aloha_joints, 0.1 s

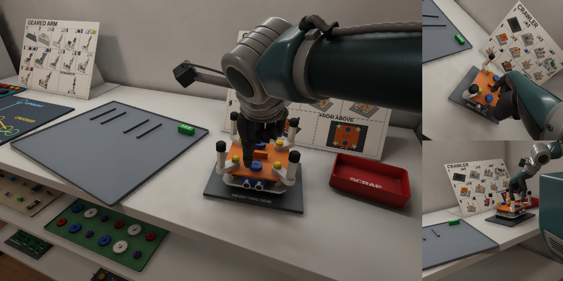R joints 125 40 -112 117 84 -55 55, 501 -17 110, 0 0 -100, 89 46 0, 20, tips 15 23 124, 15 71 125, 6 44 74, -10 40 66, -22 39 60. Torso joints 554. Camera 171 -230 377, 62 59 -53, 68 -73 -1
[2.182, 0.693, -1.959, 2.049, 1.470, -0.957, 0.962, 0.20, 0.015, 0.023, 0.124, 0.015, 0.071, 0.125, 0.006, 0.044, 0.074, -0.010, 0.040, 0.066, -0.022, 0.039, 0.060, 0.554]

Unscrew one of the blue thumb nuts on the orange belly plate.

[2.171, 0.693, -1.964, 2.051, 1.455, -0.951, 0.970, 0.21, 0.015, 0.023, 0.124, 0.015, 0.072, 0.125, 0.006, 0.044, 0.074, -0.010, 0.040, 0.066, -0.021, 0.039, 0.060, 0.554]
